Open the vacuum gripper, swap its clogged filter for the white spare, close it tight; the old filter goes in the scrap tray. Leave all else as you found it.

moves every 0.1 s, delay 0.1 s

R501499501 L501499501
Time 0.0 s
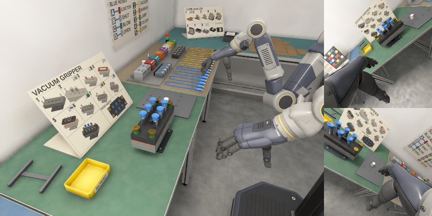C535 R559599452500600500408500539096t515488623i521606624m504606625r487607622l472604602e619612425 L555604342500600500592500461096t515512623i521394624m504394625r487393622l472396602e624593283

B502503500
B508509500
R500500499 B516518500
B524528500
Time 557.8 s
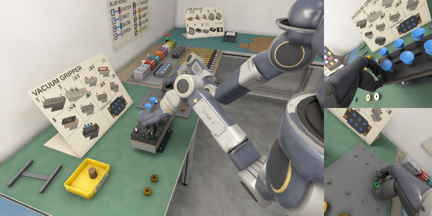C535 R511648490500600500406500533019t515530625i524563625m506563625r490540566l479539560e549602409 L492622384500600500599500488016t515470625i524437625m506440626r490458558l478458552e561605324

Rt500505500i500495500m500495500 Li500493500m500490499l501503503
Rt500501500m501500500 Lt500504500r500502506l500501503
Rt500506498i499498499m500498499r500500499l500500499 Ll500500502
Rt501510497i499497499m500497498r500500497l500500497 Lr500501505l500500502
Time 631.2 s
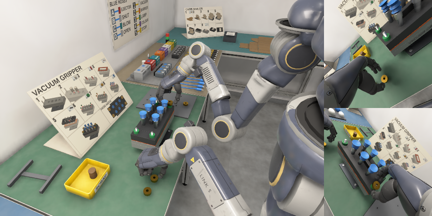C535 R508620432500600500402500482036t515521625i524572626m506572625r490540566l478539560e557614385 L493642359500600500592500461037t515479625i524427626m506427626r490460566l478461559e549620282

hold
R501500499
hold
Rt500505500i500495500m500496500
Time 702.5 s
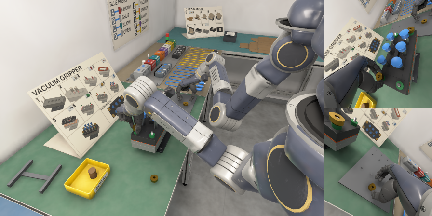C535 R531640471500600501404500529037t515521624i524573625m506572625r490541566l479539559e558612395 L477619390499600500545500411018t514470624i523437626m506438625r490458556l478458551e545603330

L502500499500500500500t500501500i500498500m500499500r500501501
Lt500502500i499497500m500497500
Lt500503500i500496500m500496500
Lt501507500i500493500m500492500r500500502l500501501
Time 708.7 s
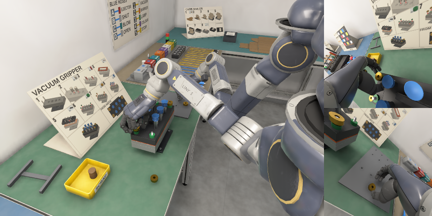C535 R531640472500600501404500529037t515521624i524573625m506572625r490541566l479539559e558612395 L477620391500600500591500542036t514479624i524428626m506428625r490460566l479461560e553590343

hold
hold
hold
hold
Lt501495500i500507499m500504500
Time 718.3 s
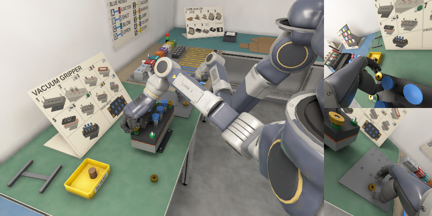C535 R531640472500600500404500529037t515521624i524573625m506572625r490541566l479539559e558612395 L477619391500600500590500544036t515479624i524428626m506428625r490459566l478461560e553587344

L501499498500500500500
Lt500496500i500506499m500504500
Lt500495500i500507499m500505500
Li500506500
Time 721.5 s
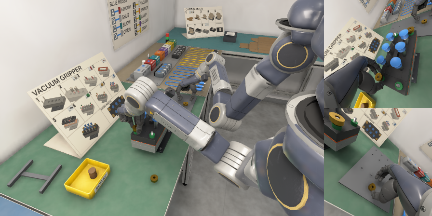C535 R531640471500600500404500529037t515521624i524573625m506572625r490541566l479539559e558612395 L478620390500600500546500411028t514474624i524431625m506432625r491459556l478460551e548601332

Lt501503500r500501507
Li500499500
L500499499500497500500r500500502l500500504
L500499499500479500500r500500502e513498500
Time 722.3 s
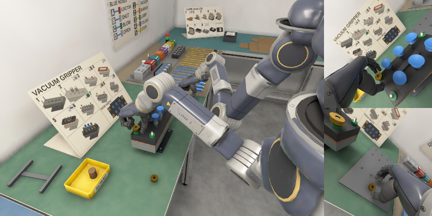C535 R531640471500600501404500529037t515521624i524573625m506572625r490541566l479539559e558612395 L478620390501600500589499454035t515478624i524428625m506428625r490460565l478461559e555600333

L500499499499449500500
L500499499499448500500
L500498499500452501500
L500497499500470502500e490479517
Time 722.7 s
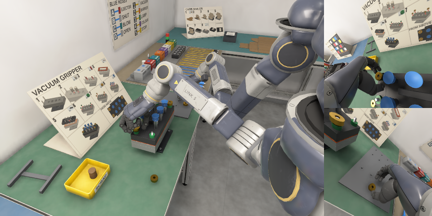C535 R531640471500600501404500529037t515521624i524573625m506572625r490541566l479539559e558612395 L477620390501600500596499529035t515478624i524428625m506428625r490460566l478461559e556591341

hold
hold
hold
hold
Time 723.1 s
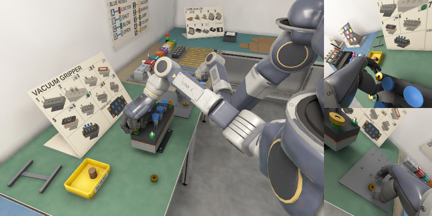C535 R531640471500600501404500529037t515521624i524573625m506572625r490541566l479539559e558612395 L477619390499600500589501545035t515478624i524428625m506428625r490460566l478461559e554586345

hold
Lt500496500i500504500m500504500
hold
Li500504500m501504500
Lt500497500i500504500m501504500
Li500504500m500504500
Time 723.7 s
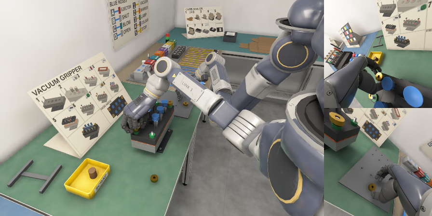C535 R531640471500600501404500529037t515521624i524573625m506572625r490541566l479539559e558612395 L477620390500600500589501545028t515475624i524432625m506432625r490460566l478461559e554586345

Lt500497500i500504500m500504500
Lt500497500i499499500m500504500
Lt500497500m500499500
Lt500499500i499502500m500501500
Lt500492498i500506499m500505498r500500498l501500499
Lt500491498i500507499m500507498r500500497l501500497
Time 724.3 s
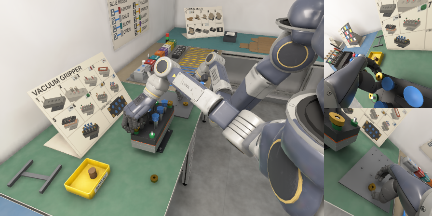C535 R531640471500600501404500529037t515521624i524573625m506572625r490541566l479539559e558612395 L477619390499600500589501545022t515471624i523434626m507435625r490460566l478461559e554586345

Lt501490497i499507498r500500497
L501500499500511499500t501489497i499507498m499506498r500500497l500500497
L501500499500532499500t501487497i499508498m499508498r500500497
L501500499500547500500m500508497r500500497l500500498
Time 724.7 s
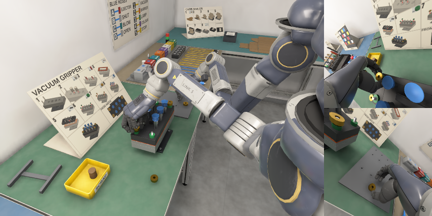C535 R531640471500600500404500529037t515521624i524573625m506572625r490541566l479539559e558612395 L477620390501600499595500533019t515470624i524436625m506436625r490460562l479460556e555587344

L501500498500551500500t501485496i498509498m500508497r500500497l500499498
L501501498500551500500t501483495i498510497m500509496r500500497l500499498e501518483
L501501499500551500500t501483494m500510496r500499497l500499498
L501500499500551500500l500499498
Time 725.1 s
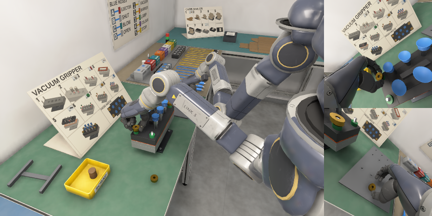C535 R531640471500600501404500529037t515521624i524573625m506572625r490541566l479539559e558612395 L477620390500600499590500457018t516469624i524436626m506437625r491460558l479460553e558598335

L501501499501551500500
L501500499501540500500r499499499l500499499
L501500499501520500500
hold
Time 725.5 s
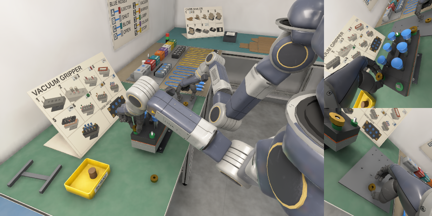C535 R531640471500600501404500529037t515521624i524573625m506572625r490541566l479539559e558612395 L477620390499600500547500412018t516470624i524437625m506437625r490459557l478458551e549601333

Lt500482494m500508497r500498499
hold
Lt500491498i499505499m500504499r500499500
Lt501500500i500501500m500501500r500501500
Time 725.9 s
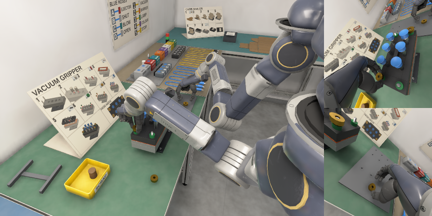C535 R531640471500600501404500529037t515521624i524573625m506572625r490541566l479539559e558612395 L477620390499600500545501411019t516470624i524437626m506437625r490457556l478458551e548601333

Lt501502500i500499500m500499500
Lt500502500i500497500m500497500r500501500
Lt500503500i500496500m500496500
Lt500506500i500493500m500492500r500501502l500501501
Lr500501504l501503503
Lt499503500l501502505
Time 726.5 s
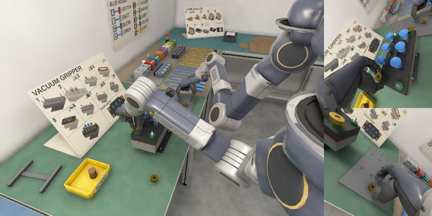C535 R531640471500600500404500529037t515521624i524573625m506572625r490541566l479539559e558612395 L478620390500600500545500411028t516475624i524432626m506432625r490459557l478458551e548601333

Lm500499500r500501506l500501503
Ll500500502
L501499499500488500500r500500504l500500502e509498502
L501499499500467500500r500500502
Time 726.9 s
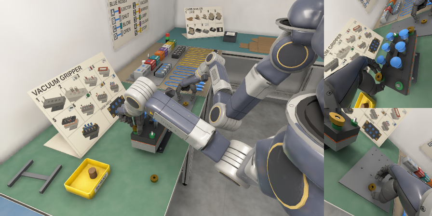C535 R531640471500600501404500529037t515521624i524573625m506572625r490541566l479539559e558612395 L477620390500600500545500411035t515478624i524428626m506428625r490460563l478461556e548601333

L502499499500453500500r500500502l500500502
L501499499500449500500l500500502
L500499499500449500500
L500499499499449501500
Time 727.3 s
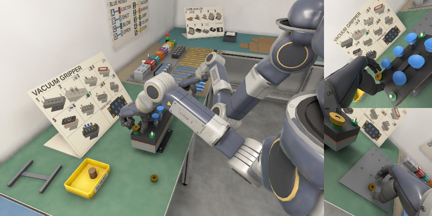C535 R531640471500600501404500529037t515521624i524573625m506572625r490541566l479539559e558612395 L478620390501600500589499454035t515478624i524428626m506428625r490460566l478461558e557599334

L500498499499449501500
L500498499500448501500
L500498499500460501500e486473523
L500498499499481501500
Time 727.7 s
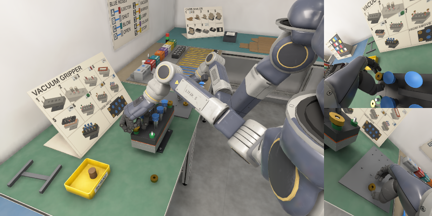C535 R531640471500600501404500529037t515521624i524573625m506572625r490541566l479539559e558612395 L478620390500600500595500530035t515478624i524428626m506428625r490460566l478461559e556589342

hold
hold
hold
hold
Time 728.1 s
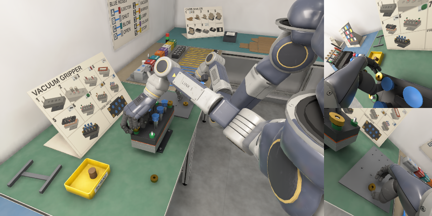C535 R531640471500600501404500529037t515521624i524573625m506572625r490541566l479539559e558612395 L477620390499600499589501546035t515478624i524428626m506428625r490460566l478461559e554586345

Lt500497500i500505500m500504500
Lt500496500i500506500m500505500
Lt500496500i500506500m500505500
Lt500497500i500506500m500505500
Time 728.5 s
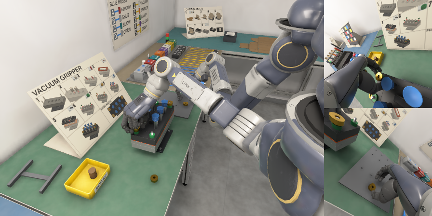C535 R531640471500600500404500529037t515521624i524573625m506572625r490541566l479539559e558612395 L477620390500600499589501546028t515475624i524433626m506432625r490460566l478461559e554586345

Lt500497500i500506500m500505500
Lt500497501i499501500m500505500
Lt500496500i499500499m500500499
Lt499500500i499502499m500501499
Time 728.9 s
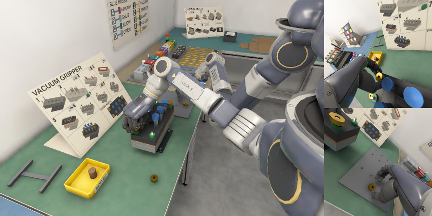C535 R531640471500600501404500529037t515521624i524573625m506572625r490541566l479539559e558612395 L477620390500600499589501546021t515472625i524436626m506436626r490460566l478461559e554586345

Lt500493498i499508498m500505498r500499499
Lt501487496i499512497m500510497r500500497l501500498
L501499498501504500500t502481494i498514496m500512496
L501500499501522499500m500510496r500500497l501499497
L502500499500541499500t501481494r500500497
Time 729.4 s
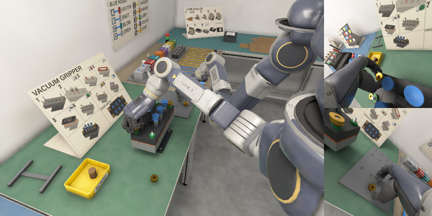C535 R531640471500600500404500529037t515521624i524573625m506572625r490541566l479539559e558612395 L477620390500600500592500539018t515470624i524438626m506437625r490460563l479461557e555586345

L502500499500550500500i498511497r500500497l500500498
L501500499500552500500r500500497l500500498e505520481
L501500499500552500500
L501500499501551500500r500499497l500499498
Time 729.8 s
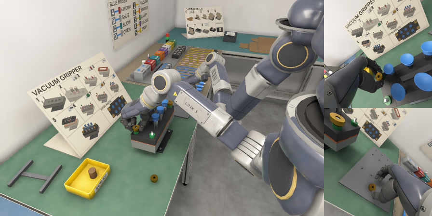C535 R531640471500600501404500529037t515521624i524573625m506572625r490541566l479539559e558612395 L477620390501600499594499466017t515470624i525438626m506437625r490460560l479460554e559596336

L501500499501551500500
L501500499501548500500
L501500499501530501500t503482494r499499499l500499498
hold
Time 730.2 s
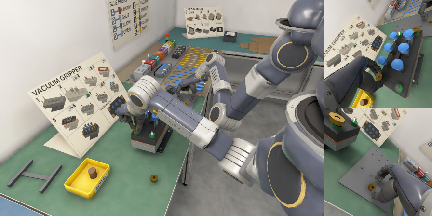C535 R531640471500600501404500529037t515521624i524573625m506572625r490541566l479539559e558612395 L477620390500600500549500413017t515470624i525438626m506437625r490459557l479459552e550600334

L501499499500502500500
Lt502481494r500499499
L501500499
Lt502486496i498508498m500507498e502497503
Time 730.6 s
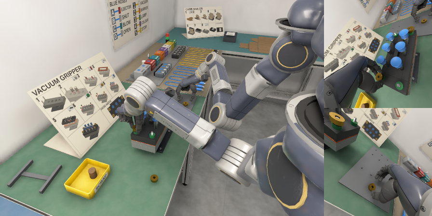C535 R531640471500600500404500529037t515521624i524573625m506572625r490541566l479539559e558612395 L477620390499600500545500411017t515470624i525438626m506437625r490458556l478458551e549600334

Lt501495499i499503499m500502499
Lt500501500i500499500m500499500r500501501
Lt500502500i500498500m500498500
Lt500503500i500497500m500497500
Lt500504500i500496500m500496500
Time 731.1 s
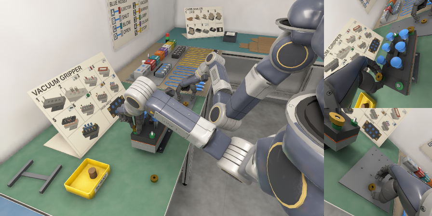C535 R531640471500600501404500529037t515521624i524573625m506572625r490541566l479539559e558612395 L477620390499600500545500411021t515472624i525436626m506435625r490459557l478458551e549599334

Lt500507500i500491500m500492500r500500503l500502504
Lt500504500i499493500m500494500r500501503l500501503
Li499496499m500497500r500499505l501502506
Lr500501505
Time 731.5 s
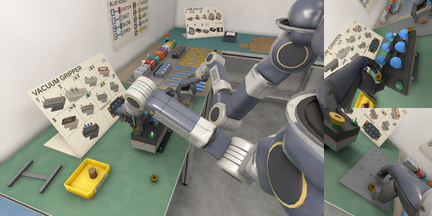C535 R531640471500600500404500529037t515521624i524573625m506572625r490541566l479539559e558612395 L478620390499600500545500411035t515478624i524428626m506428625r490459559l478460554e550599334

L500499498500496500500l500501504
L501499499500478500500r500501503l500500502
L501500499500459500500
L502499499500450500500
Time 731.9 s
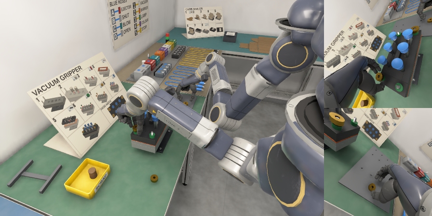C535 R531640471500600501404500529037t515521624i524573625m506572625r490541566l479539559e558612395 L477620390500600500558500418036t515478624i524428625m506428625r490460565l479461559e552600334

L501499499500449500500l500500501
L500499499500449501500
L500499499500448501500e502477521
L501498500500448501500
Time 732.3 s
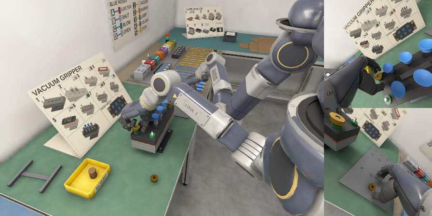C535 R531640471500600501404500529037t515521624i524573625m506572625r490541566l479539559e558612395 L478620390501600500598499481036t515478624i524428625m506428625r490460566l479461560e559596336

L501498499499452500500
L500497498499471501500
L499498498500490501500
hold
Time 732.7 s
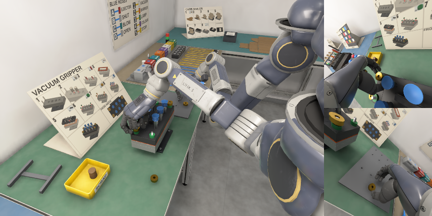C535 R531640472500600500404500529037t515521624i524573625m506572625r490541566l479539559e558612395 L477620390500600499590501544036t515478624i524428625m506428625r490460566l479461560e555586345

hold
hold
hold
Lt500495500i500504500m500505500
L501499499
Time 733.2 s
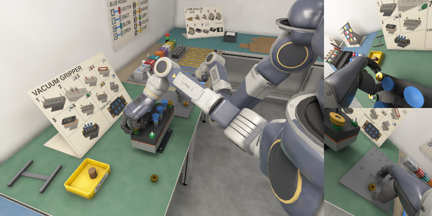C535 R531640471500600500404500529037t515521624i524573625m506572625r490541566l479539559e558612395 L477620390500600500589500546036t515478624i524428625m506428625r490460566l479461560e555585345

Lt500495500i500504500m500505500
Lt500496500i500504500m500505500
Lt500496500i500504500m500505500
Lt500496500i500504500m500505500
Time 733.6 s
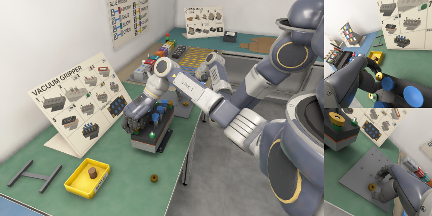C535 R531640471500600501404500529037t515521624i524573625m506572625r490541566l479539559e558612395 L477620390500600500589500545024t515472624i524433625m506434625r490460566l479461560e555585345

Lt500501500i500499500m500501499
Lt501493498i500502499m500504498l500500499
Lt501485495i499506498m500507497r500500497l501500497
Lt502480493i499509497m500510496
L501500499500512500500t502482494r500500497l501499497
L500500499500533499500t501486496i499508499m499509497r500500497l501500498
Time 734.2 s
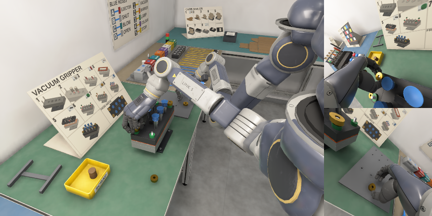C535 R531640471500600501404500529037t515521624i524573625m506572625r490541566l479539559e558612395 L477620390500600500589500545019t515469624i524435625m506436625r490460563l479461557e555585345

L500500499500546499500t501488497i499506499m499508498l500500498e515522480
L501500499501550500500r500500497l500500498
L501500499500551500500t501485496i499507498m500508497l500500498
L501500499500552501500t501483495i498508498m500509496r500499497l500499498
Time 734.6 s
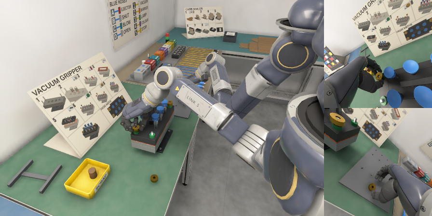C535 R531640471500600501404500529037t515521624i524573625m506572625r490541566l479539559e558612395 L477620390501600500599499486018t515469624i524436625m505437625r490460560l479460555e560594338

L501500499501552500500t501482494l500499498
L501500500500551500500e476503501
L501500500501540500500i499508497r500499499l500499499
L501500500501519500500
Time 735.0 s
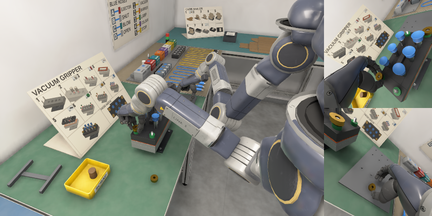C535 R531640471500600501404500529037t515521624i524573625m506572625r490541566l479539559e558612395 L477620390500600499560499420018t515469624i523436625m505437625r490459557l479459552e553599335

hold
Lr499499499l500499499
hold
Lt500491497i499504499m500504498
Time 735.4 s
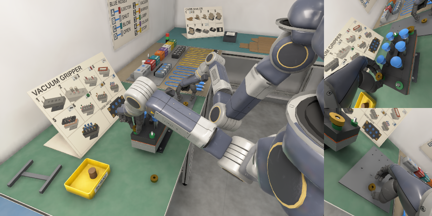C535 R531640471500600501404500529037t515521624i524573625m506572625r490541566l479539559e558612395 L477620390499600500545500411017t515469624i524436625m505437625r490458556l478458551e550599335

Lt501500500i500500501m500501500r501501501l500501501
Lt500501500i500498500m500498500
Lt500502500i500497500m500497500
Lt500503500i500496500m500496500
Lt500506500i500494500m500493500r500500502l500500501
Lt500506500i500496500m501494500r499500504l501501504
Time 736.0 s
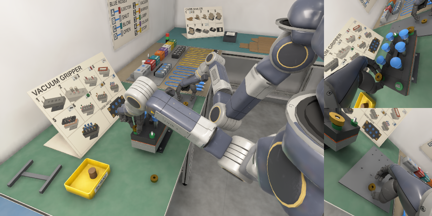C535 R531640471500600500404500529037t515521624i524573625m506572625r490541566l479539559e558612395 L478620390500600500546500411026t515474624i524432625m505433625r491459557l478459552e550599335

L500499498t500504500r499501503l500501503
Li500499500r500501505l501502505
Lr500500504
L501499499500489500500
